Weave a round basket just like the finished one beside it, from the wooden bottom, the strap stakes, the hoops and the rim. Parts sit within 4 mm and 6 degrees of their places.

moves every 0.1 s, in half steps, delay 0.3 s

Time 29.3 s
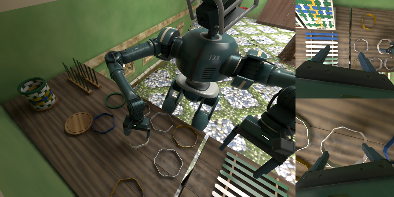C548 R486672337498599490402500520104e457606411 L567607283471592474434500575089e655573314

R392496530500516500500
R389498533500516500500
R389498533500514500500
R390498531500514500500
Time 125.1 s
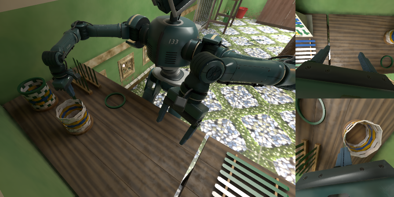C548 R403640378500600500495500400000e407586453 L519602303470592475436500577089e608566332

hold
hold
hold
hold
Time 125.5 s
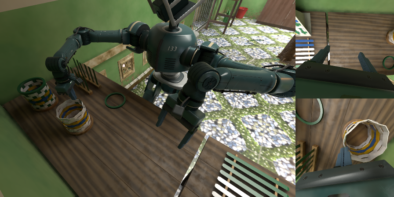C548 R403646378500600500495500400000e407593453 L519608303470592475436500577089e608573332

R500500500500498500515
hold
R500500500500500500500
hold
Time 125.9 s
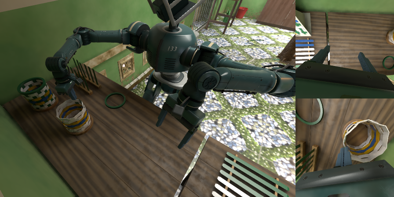C548 R403646378500600500495500400000e407593453 L519607303470592475436500577089e608573332

hold
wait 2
R497480505
R492460516500502500504
R480462548500512500500
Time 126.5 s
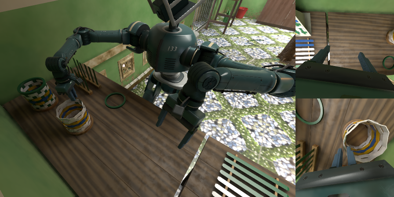C548 R403645378500600500495500400015e407593453 L519607303470592475436500577089e608573332

R467482579500520500500
R456494598500524500500
R453496604500526500500
R452496606500526500500
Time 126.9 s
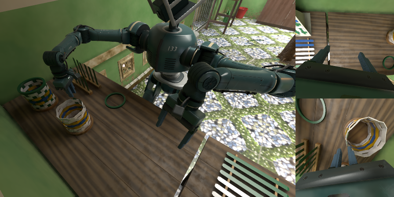C548 R401640382500600500492500400019e407591457 L519608303470592475436500577089e608573332

R452498606500526500500
R454500607501524498500
R457500606503524499505
R455498605502526501500
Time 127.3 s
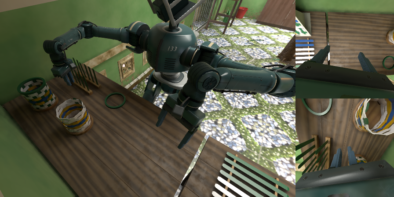C548 R391638404500600499474499404019e407593477 L519608303470592475436500577089e608573332

R454498602500524500500
R455500600500522500500
R458504593502520501500
R469512570502516501500
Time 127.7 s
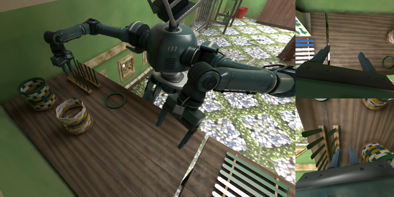C548 R381638426500600499456499410024e412596494 L519608303470592475436500577089e608573332

R481516544500512500500
R491512520500506500503
hold
R500502500502502501494
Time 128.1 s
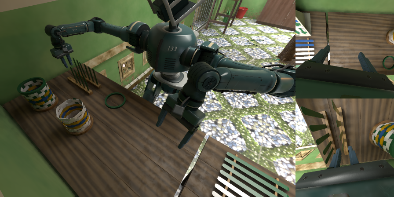C548 R373639445500600499443499417024e417597505 L519607304470592475436500577089e608573332

hold
hold
hold
hold
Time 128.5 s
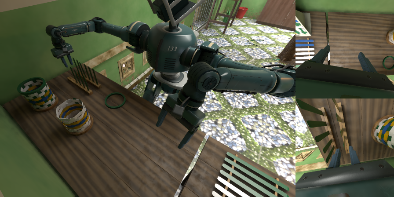C548 R372641448500600499441499419027e418598506 L519608303470592475436500577089e608573332

R500510500
R498522499
R497526501
R498522499
R498512499
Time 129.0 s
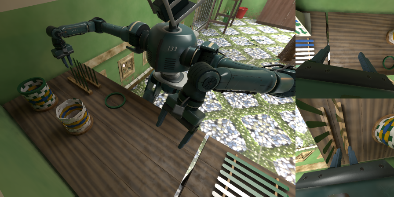C548 R372642448500600500441500420021e418598506 L519608303470592475436500577089e608573332

hold
R500500500498498499500
R500500500498498499479
R500500500500500500500
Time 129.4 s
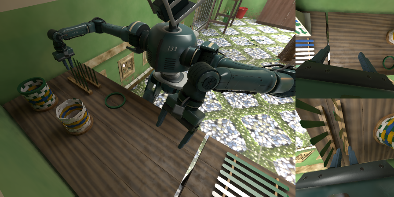C548 R371646448500600500441500420021e418598506 L519608304470592475436500577089e608573332

hold
hold
hold
hold
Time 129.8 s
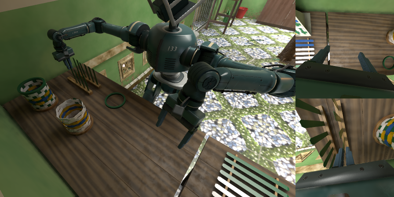C548 R371646448500600499441500419004e418598507 L519608304470592475436500577089e608573332

R500498500
R500492500e500492500 L500494500e500494500
R500482500e500480500 L500482500e500482500
R500470500e500468500 L500468500e500468500
R500458500e500460500 L500458500e500460500
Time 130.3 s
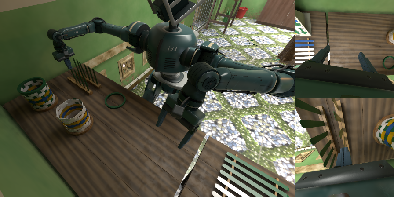C548 R371646448500600500441500419000e418598506 L519607303470592475436500577089e608573332

R500448500e498456499 L500448500e498454499
R500446500e498454499 L500446500e497452501
R500452500e500456500 L500452500e500454500
R500458500e500458500 L500458500e500458500
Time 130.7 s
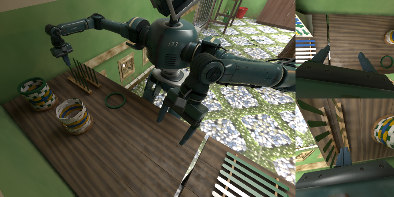C548 R371638448500600499441500419000e418592506 L519600303470592475436500577089e607567332

R500460500e500458500 L500460500e500460500
R500458500e500458500 L500458500e500458500
R500458500e500456500 L500458500e500456500
R500456500e500456500 L500456500e500456500
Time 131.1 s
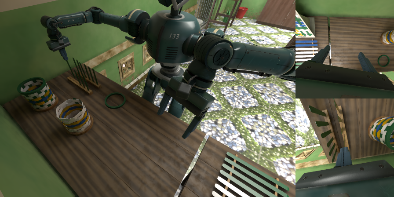C548 R371628447500600499441500419000e418583506 L519589303470592475436500577089e607557332

R500458500e500456500 L500458500e500456500
R500458500e500456500 L500458500e500458500
R501458503e500458500 L500458500e500458500
R500456500e500458500 L500458500e500458500
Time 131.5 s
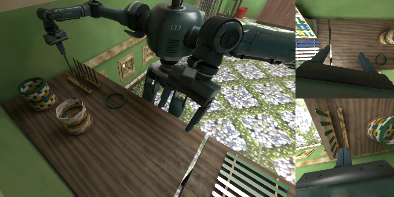C548 R371618447500600499441500419000e417574506 L519580303470592475436500577089e607548332

R500462500e500458500 L499462502e500458500
R500472500e500458500 L500472500e503462499
R500484500e500472500 L500484500e503476499
hold
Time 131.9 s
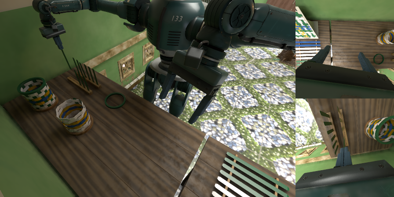C548 R371609448500600499441499419000e418564506 L519571303470592475436500577089e607539332

R500500500
hold
hold
hold
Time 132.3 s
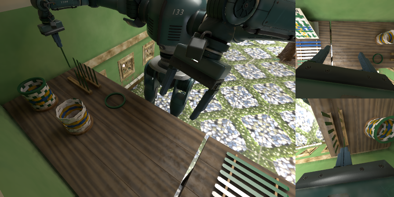C548 R371607448500600500441500419000e418559507 L519569304470592475436500577089e608534332

R503478493500488500500
R508462477500476500500
R519468441500466500500
R530488408500458500500
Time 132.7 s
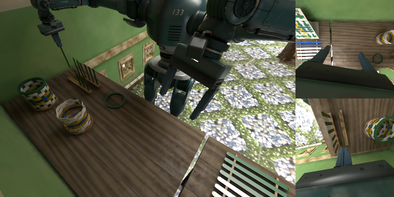C548 R371606448500600500442500419000e418559507 L519568304470592475436500577089e608534332

R534500390501454498500
R536502387500454500500e470486424
R536500387500454500500e472484418
R537498385500454500500e477486414
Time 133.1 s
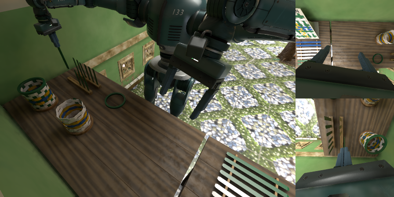C548 R376601433500600499466500406000e414557500 L519568304470592475436500577089e608534332

R536500387500454500500e481488405
R536500387500454500500e488486404
R536498387498454499500
R536500391497454501500
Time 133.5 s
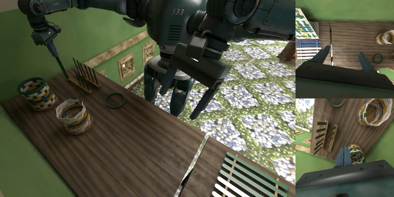C548 R384601409501600500499500400000e408555482 L519568304470592475436500577089e608533332

R534504401499458502500
R526506417500464500500
R517516446498478499500
R508526473498490499500
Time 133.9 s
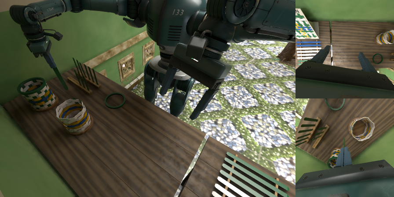C548 R392601385500600500533500406000e406552461 L519568304470592475436500577089e608534332

R501520494
hold
hold
hold
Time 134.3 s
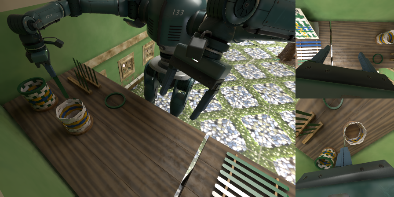C548 R395605375501600500546500411000e408554449 L519568304470592475436500577089e608534332

R499502502
R498504504
hold
hold
hold
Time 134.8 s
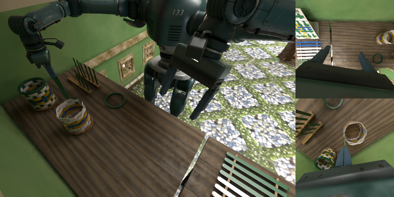C548 R395606376501600500546499411000e408554449 L519568304470592475436500577089e608534332

R499502502
R499504502
hold
hold
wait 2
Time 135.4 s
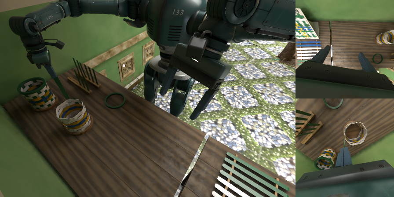C548 R394606376501600500546499411000e408554450 L519568304470592475436500577089e608534332

hold
hold
hold
hold
R500502500
R500506500
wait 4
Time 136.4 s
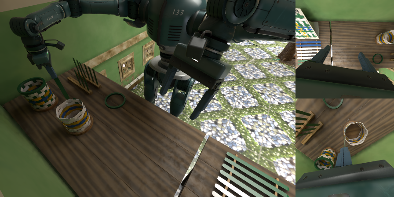C548 R395607376501600500546499411000e408555450 L519568304470592475436500577089e608534332

hold
hold
hold
hold
hold
R500502500
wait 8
R501498498
R501496498
hold
hold
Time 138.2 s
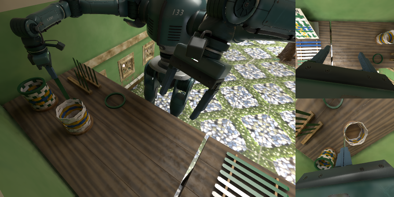C548 R394608376501600500546500411000e408555450 L519568304470592475436500577089e608534332

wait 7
R500502500
hold
hold
hold
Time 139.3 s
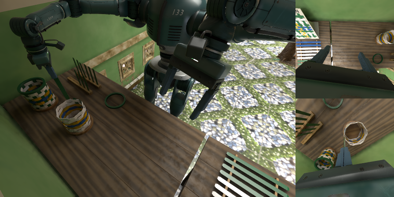C548 R395607376501600500546500411000e408555450 L519568304470592475436500577089e608534332

R499500502
R497502501
hold
hold
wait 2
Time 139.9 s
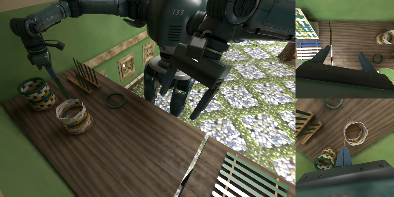C548 R394607376501600500546499411000e408555450 L519568304470592475436500577089e608534332

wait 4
R500502500 L500502500
R500510500e499508502 L500510500e500510500
R500524500e499522502 L500524500e500524500
R500536500e499534502 L500538500e500536500
R500548500e499542502 L500548500e500542500
R500550500e499546502 L500550500e500546500
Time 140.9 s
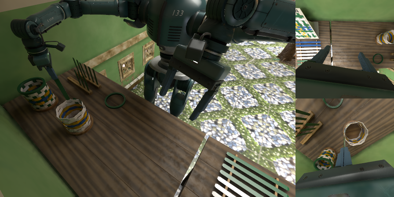C548 R394609376501600500546500411000e408555450 L519570304470592475436500577089e608534332

R500548500e500546500 L500548500e500546500
R500542500e500544500 L500542500e500544500
R500542500e500542500 L500540500e500542500
R500542500e500542500 L500540500e500542500
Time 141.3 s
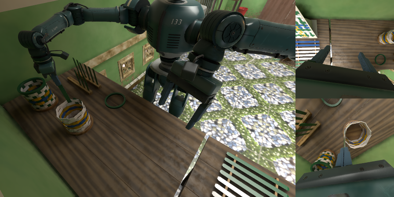C548 R394619376501600500546499411000e408564450 L519580304470592475436500577089e608543332

R500542500e500542500 L500542500e500542500
R500540500e500542500 L500542500e500542500
R500542500e500542500 L500542500e500542500
R500542500e500542500 L500542500e500542500
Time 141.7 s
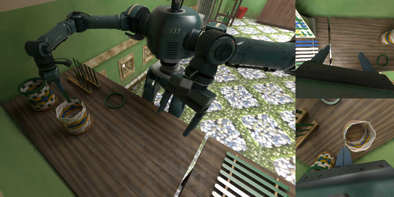C548 R394628376501600500546500411000e408573450 L519589304470592475436500577089e608552332

R500542500e500542500 L500540500e500540500
R500540500e500540500 L500540500e500540500
R500538500e500540500 L500538500e500540500
R500532500e500538500 L500532500e497538501
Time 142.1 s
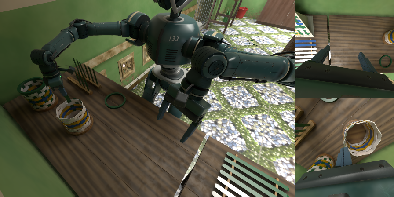C548 R394637376501600500546499411000e408582450 L519598304470592475436500577089e608561332

R500520500e500528500 L500520500e497528501
hold
hold
hold
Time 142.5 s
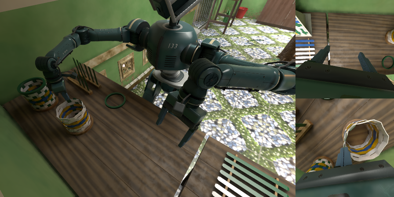C548 R394645376501600500546500411000e408591450 L519606304470592475436500577089e608570332

hold
hold
R500502500500500500515
hold
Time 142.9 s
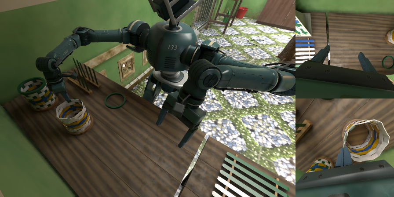C548 R394645376501600500546499411000e408592450 L519606304470592475436500577089e607571332

hold
hold
hold
hold
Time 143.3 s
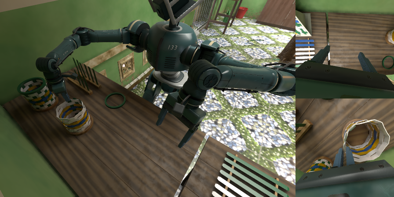C548 R394645376501600500546499411014e408592450 L519606304470592475436500577089e608571332

R498478508500502500500
R495458520500506500500
R490462555499526502505 L500500500
R482482589500544500503
R476494611500554500500
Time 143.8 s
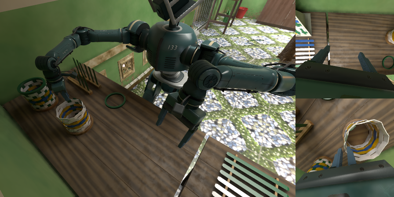C548 R394642377501600500545499410015e408592450 L519606304470592475436500577089e608571332

R477498615501558498500
R477498613503556499500
R476498611502556501500
R476498612500556500500
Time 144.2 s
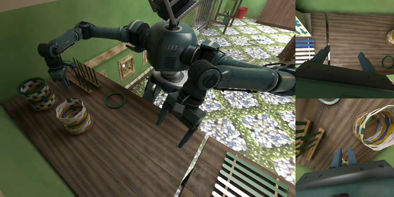C548 R390638396500600499514499401018e406591467 L519606304470592475436500577089e608571332

R477498615501556498503
R478498611501552498500
R481502602500546500500
R486512577502536501500
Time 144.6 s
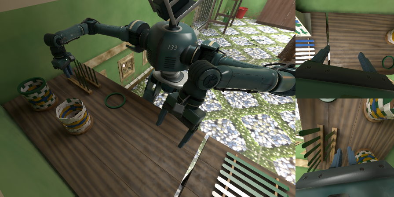C548 R385638420500600499473499404019e409593488 L519606304470592475436500577089e608571332

R489518550502526501500
R494514522501514498500
hold
R500500500500500500500
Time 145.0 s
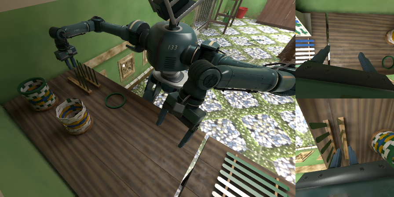C548 R381639439500600500444500417021e416596504 L519606304470592475436500577089e608571332

hold
R500502500
R498512499
R498522499
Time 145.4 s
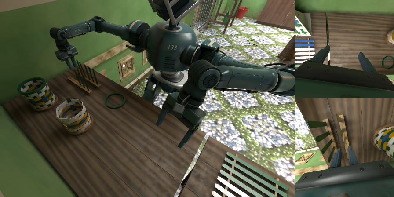C548 R381640441500600500441500419021e417596506 L519606304470592475436500577089e608571332

R498524499
R498522499
R500512500
R500504500
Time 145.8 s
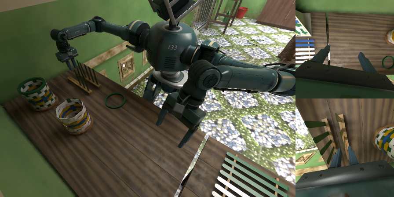C548 R381643441500600500441500419021e417596506 L519606304470592475436500577089e608571332

hold
R500500500500500500479
R500500500
hold
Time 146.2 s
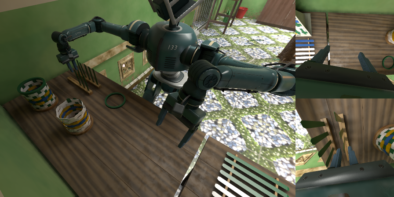C548 R380646441500600500441500419021e417597506 L519606304470592475436500577089e607571332

hold
hold
hold
hold
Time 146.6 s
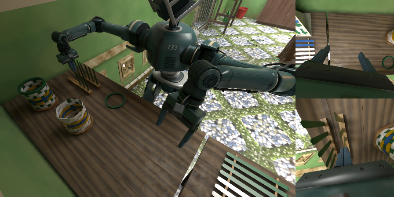C548 R380646441500600500441500419001e417597506 L519606304470592475436500577089e607571332

R500494500e500494500 L500494500e500494500
R500482500e500482500 L500482500e500482500
R500468500e500466500 L500468500e500468500
R500456500e500458500 L500456500e500458500
R500448500e500456500 L500448500e499454502
R500448500e500458500 L500448500e499454502
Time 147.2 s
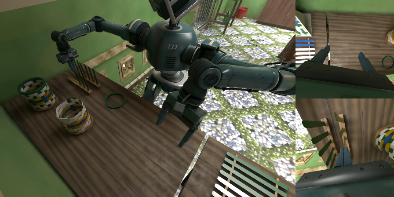C548 R380644441500600500441500419000e417595506 L519604304470592475436500577089e607570332

R500454500e500458500 L500454500e500458500
R500460500e500458500 L500460500e500460500
R500460500e500458500 L500460500e500458500
R500458500e500458500 L500458500e500458500
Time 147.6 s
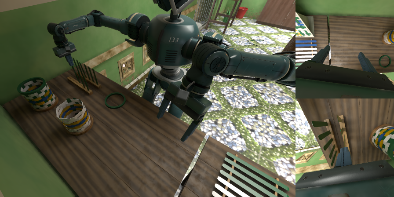C548 R380633441500600499441500419000e417586506 L519594304470592475436500577089e607560332

R500458500e500458500 L500458500e500458500
R500458500e500458500 L500460500e500458500
R500460500e500458500 L500460500e500458500
R500460500e500458500 L500458500e500458500
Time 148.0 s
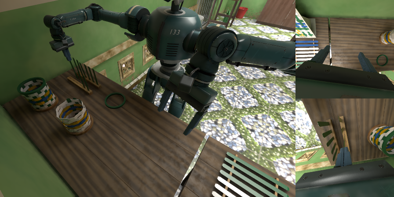C548 R380625441500600500441500419000e417577506 L519585304470592475436500577089e607552332

R500460500e500458500 L500458500e500458500
R500458500e500458500 L500460500e500460500
R500464500e500460500 L500466500e500462500
R500476500e500464500 L500476500e503468499
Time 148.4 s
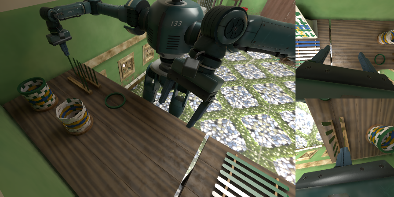C548 R380616441500600500441500419000e417568506 L519576304470592475436500577089e607542332

R500488500 Le503482499
L500498500
R500500500
hold
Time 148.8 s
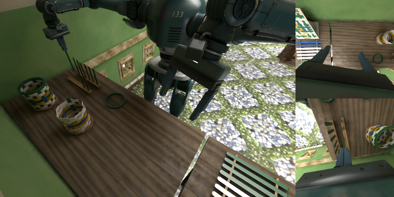C548 R380608441500600500441500419000e417559506 L519569304470592475436500577089e607534332

hold
R500476496500514500500
R502458486500532500500
R505464452500546500500
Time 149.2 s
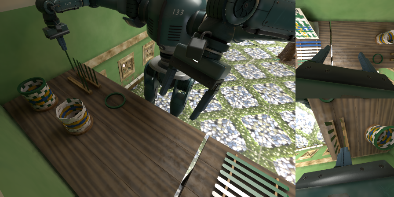C548 R380608441500600500441500419000e417559506 L519568304470592475436500577089e608534332

R511480417500556500500
R511494392500562500500
R512498386500564500500
R512500386500566500500
